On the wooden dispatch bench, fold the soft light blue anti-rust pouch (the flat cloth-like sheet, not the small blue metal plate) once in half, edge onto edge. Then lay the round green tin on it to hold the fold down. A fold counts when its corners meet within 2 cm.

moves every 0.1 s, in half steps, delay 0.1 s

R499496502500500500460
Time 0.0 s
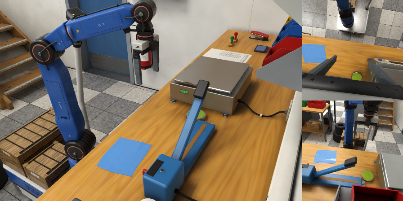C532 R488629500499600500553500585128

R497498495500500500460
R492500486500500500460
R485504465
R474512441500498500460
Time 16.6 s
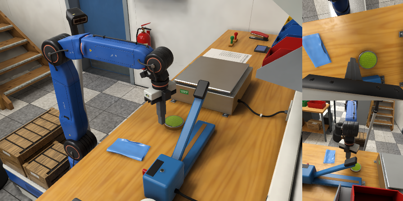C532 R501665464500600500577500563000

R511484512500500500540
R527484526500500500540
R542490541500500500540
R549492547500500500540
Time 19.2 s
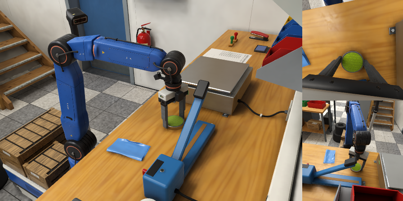C532 R515675477500600500577500563089

R499498502500500500490
R501498502500500500490
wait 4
R493486498
R487476491500498500500
R466466474500492500500
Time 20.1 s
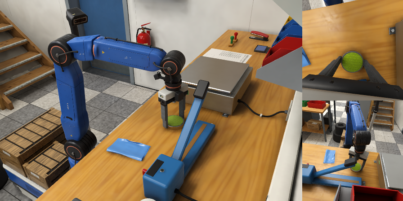C532 R514674476500600500577500564089

R447462456500488500500
R428464438499484498500
R420472430498480501500
R415480427498476501500
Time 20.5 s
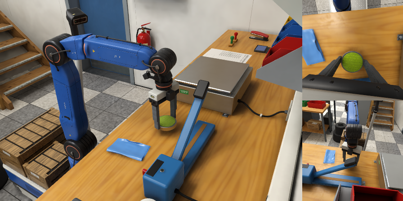C532 R503668466501600501571498571089

R415484427498474501500
R414486425496472501500
R414488425497474503500
R414490425497476503500
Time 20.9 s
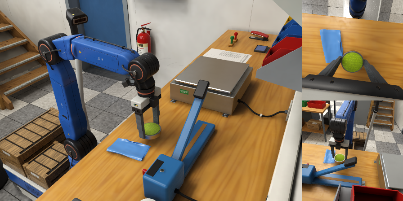C532 R486666451502600501556499583089

R414494425499478502500
R420498432499482502500
R429502440497488503500
R450504457496494501500
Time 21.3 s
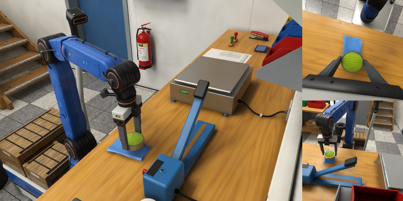C532 R470666436501600501544498590089

R469504475
R485502489
hold
hold
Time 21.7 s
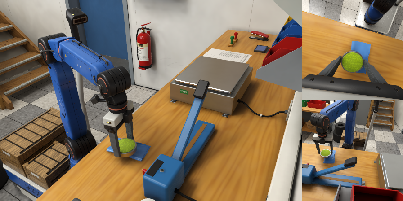C532 R464667431501600500542499591089

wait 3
R501494504
R503494503
hold
hold
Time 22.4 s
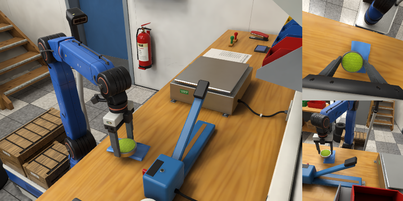C532 R464667431501600500542500591089

hold
R497504505
R498512507
R498520509501498502500
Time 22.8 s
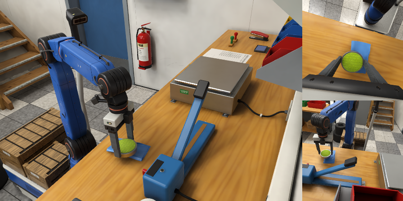C532 R464669431501600500542500591089

R499522511
R500520515
R505508519
R508500523
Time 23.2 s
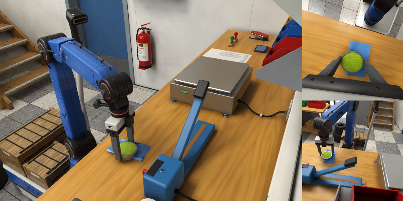C532 R464674433500600500541500591089

R508498523
R507500519
R505500513
R502498508
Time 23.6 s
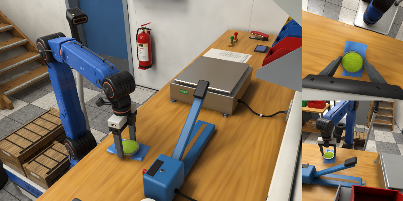C532 R466674437500600500541500591089

hold
hold
R501498504498500501525
hold
hold
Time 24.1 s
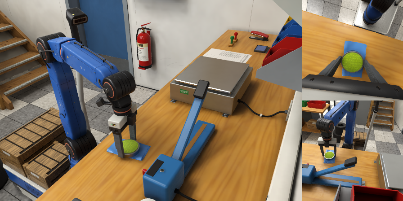C532 R466674437500600500541500591089

hold
hold
R499484502
R499470502
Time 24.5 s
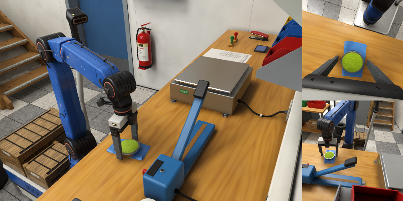C532 R466675437500600500541500591114

R495444503
R491424506
R479414516
R471420522
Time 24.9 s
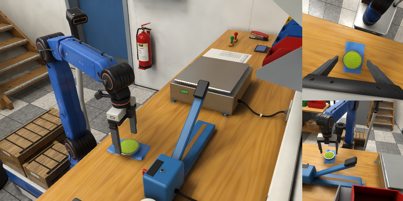C532 R465665438500600500541500591114

R470440520
R479464514
R489482507
R497490505
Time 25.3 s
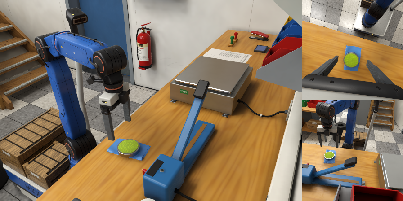C532 R460653441500600500541500591114

hold
hold
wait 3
R498498501
hold
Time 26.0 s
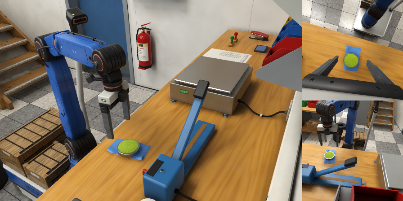C532 R460652441500600500541500591114

R499496502
hold
hold
hold
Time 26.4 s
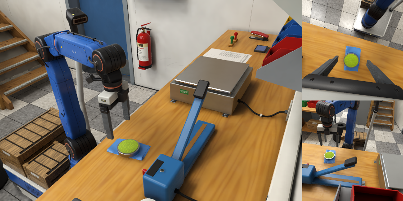C532 R460652441500600500541500591114

hold
hold
hold
hold
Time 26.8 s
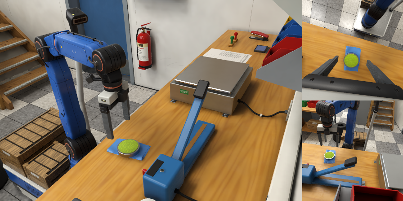C532 R460652441500600500541500591114

hold
hold
hold
hold
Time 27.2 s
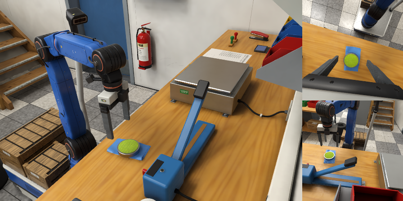C532 R460652441500600500541500591114

done
